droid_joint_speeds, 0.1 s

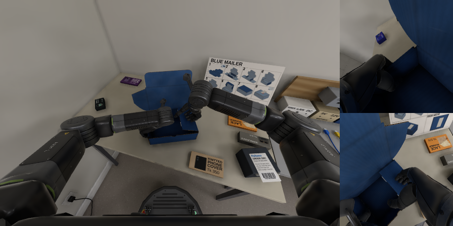R joints 67 32 -71 110 55 -94 139, 463 -62 938, 5 59 -81, 47 -73 -50, 62, tips 15 8 124, 21 85 125, 4 86 125, -12 85 122, -28 88 109. L joints 63 18 -88 92 42 -116 159, 447 118 821, 15 -3 -99, -8 -100 2, 3, tips 18 -34 123, 21 -54 126, 4 -51 126, -13 -48 122, -28 -49 110. Torso joints 322. Base. Head 0 49. Camera 81 -1 1410, 64 0 -77, 0 -100 0

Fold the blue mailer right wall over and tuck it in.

[0.00, 0.03, 0.01, 0.01, 0.01, 0.00, -0.01, 0.35, 0.000, 0.000, 0.000, 0.000, 0.000, 0.000, 0.000, 0.000, 0.000, 0.000, 0.000, 0.000, 0.000, 0.000, 0.000, 0.00, 0.00, 0.00, 0.00, 0.00, 0.00, 0.00, 1.00, 0.000, 0.000, 0.000, 0.000, 0.000, 0.000, 0.000, 0.000, 0.000, 0.000, 0.000, 0.000, 0.000, 0.000, 0.000, 0.000, 0.000, 0.000, 0.00, 0.00, 0.00]
